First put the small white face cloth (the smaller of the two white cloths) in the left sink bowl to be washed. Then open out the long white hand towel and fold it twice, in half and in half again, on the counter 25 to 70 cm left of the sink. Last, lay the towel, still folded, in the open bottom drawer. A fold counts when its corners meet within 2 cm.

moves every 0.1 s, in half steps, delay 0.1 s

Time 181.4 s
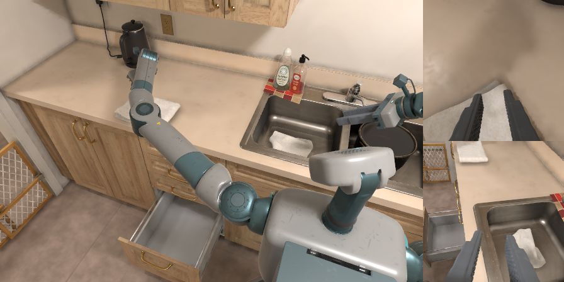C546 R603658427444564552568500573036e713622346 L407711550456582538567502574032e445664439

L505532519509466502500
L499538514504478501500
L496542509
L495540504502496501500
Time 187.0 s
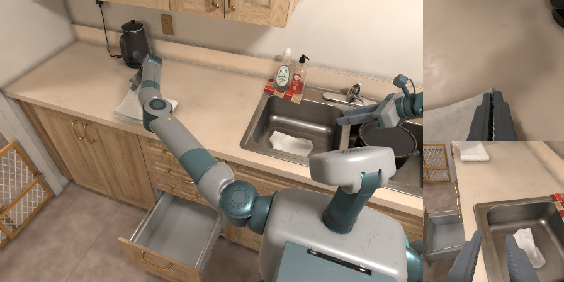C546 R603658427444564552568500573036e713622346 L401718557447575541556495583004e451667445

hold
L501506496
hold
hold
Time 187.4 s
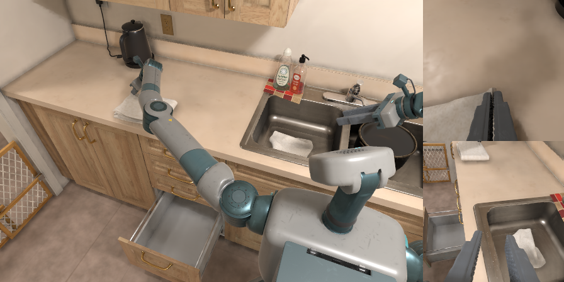C546 R603658427444564552568500573036e713622346 L401721557447575541556494583004e451669445

hold
L502492497500500500536
L502488497
L504482495
L503478492500502500500
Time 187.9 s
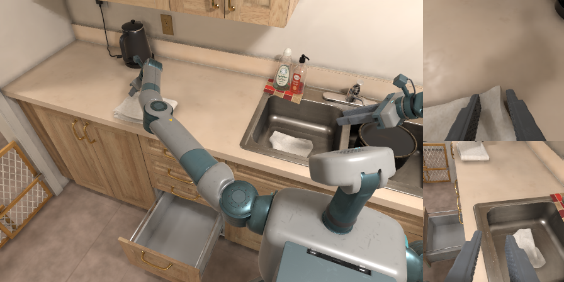C546 R603658427444564552568500573036e713622346 L401720557447575541556495583040e451668445

L504472488498506499500
L505468484496512499500
L507458475491518498500
L509450469488524499500
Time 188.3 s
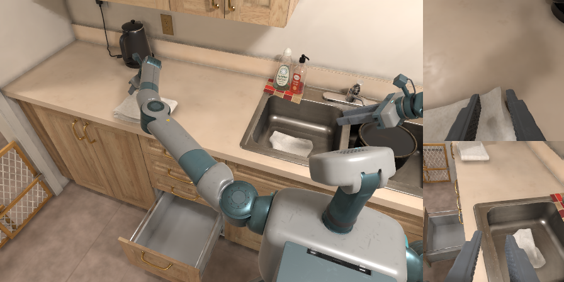C546 R603658427444564552568500573036e713622346 L401716555450576542560496580040e448666443

L504450458486532499500
L502456454486540502500
L495468451486544502500
L489478451486546505500
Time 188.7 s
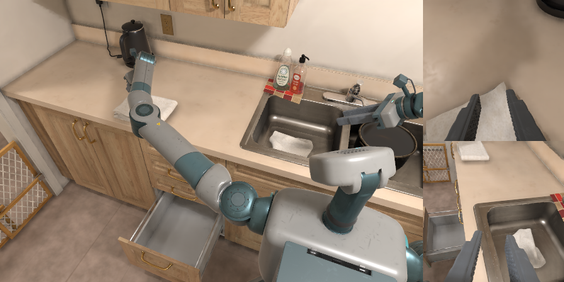C546 R603658427444564552568500573036e713622346 L402709549458579545574502567040e440665434

L486484452486548505500
L486486452486548505500
L488486450486548505500
L488488450486548505500
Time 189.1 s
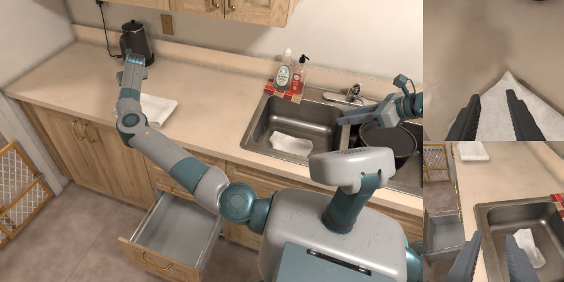C546 R603658427444564552568500573036e713622346 L399707542468582548589508545040e432667426

L488488450488548506500
L486488449489548504500
L486488449489548504500
L486488449486548505500
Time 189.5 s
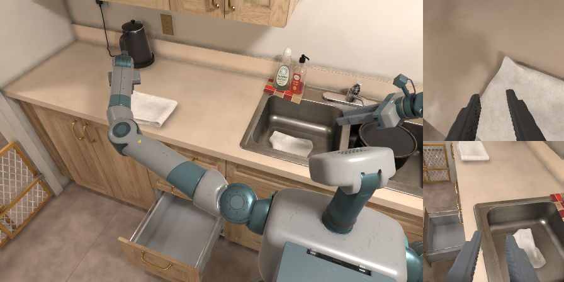C546 R603658427444564552568500573036e713622346 L397706535479584550597513520040e427669419

L487488447486548505500
L487488447486548505500
L487488447486548505500
L488488450488546506500
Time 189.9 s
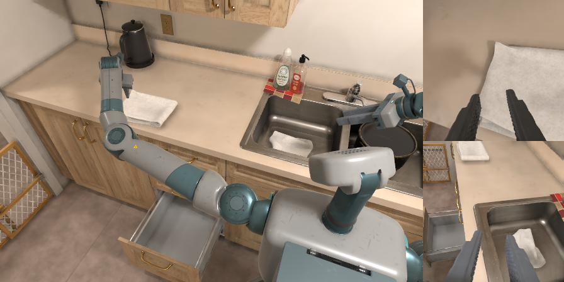C546 R603658427444564552568500573036e713622346 L395704527489587548598516493040e425670416

L491490463492534504500
hold
hold
hold
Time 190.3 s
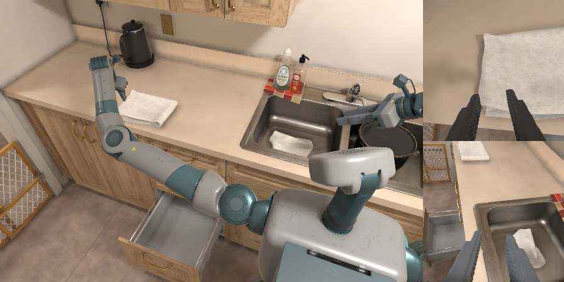C546 R603658427444564552568500573036e713622346 L394704523495589546596517478040e425670415

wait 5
L500496497
hold
hold
hold
L498500499501486496488
L494504501504472491500
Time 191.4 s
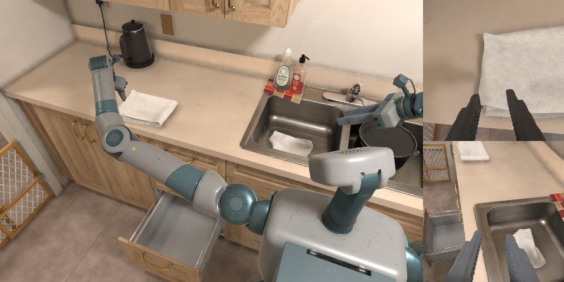C546 R603658427444564552568500573036e713622346 L393704523495589546596517479027e425670416

L490506503507460488500
L489508501508456486500
L487508500508454486500
L486508502508454486500
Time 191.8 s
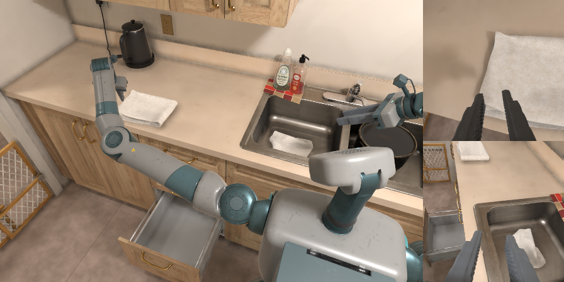C546 R603658427444564552568500573036e713622346 L391705523490588547599510501028e424672414

L488508503509456484500
L488508503508456483500
L489508501508454483500
L487508500507454485500
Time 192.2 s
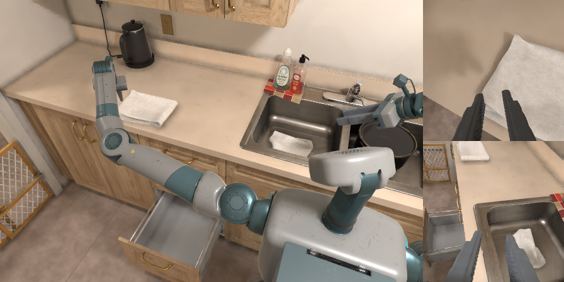C546 R603658427444564552568500573036e713622346 L389707524486587548597501526028e423672414

L489508501508454486500
L487508500508454486500
L487508500508454486500
L487508500509456484500
